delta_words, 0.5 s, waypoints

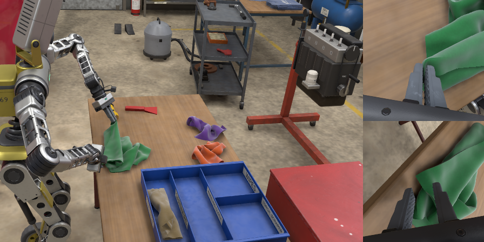R -274 1088 1528, 9 68 72, 9 -73 68, 28. L -262 1039 1828, 52 82 -24, -42 0 -91, 5. Base. Camera 1130, 4 49 87, 100 -7 0

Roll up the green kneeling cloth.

R left 4 down 11 away 2 tipaway 7 cw 1 tipright 1 L right 0 open 2 B500500500
